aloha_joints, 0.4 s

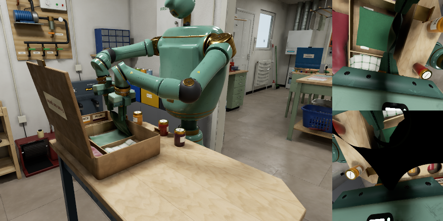R joints 82 28 -89 94 116 -95 -1, 459 -77 140, -8 17 -98, 99 10 -6, 2. L joints 62 18 -66 94 104 -115 21, 447 29 120, -4 -18 -98, -99 -10 6, 2. Torso joints 389. Base. Camera 844 872 438, -58 -76 -30, -80 61 1
[1.091, 0.320, -1.158, 1.633, 1.820, -2.014, 0.361, 0.02, 1.439, 0.490, -1.545, 1.644, 2.017, -1.664, -0.025, 0.01, 0.389, 0.000, 0.000, 0.000]

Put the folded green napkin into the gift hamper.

[1.121, 0.272, -1.131, 1.457, 1.877, -2.022, 0.254, 0.02, 1.438, 0.412, -1.529, 1.440, 2.092, -1.708, -0.134, 0.00, 0.389, 0.000, 0.000, 0.000]
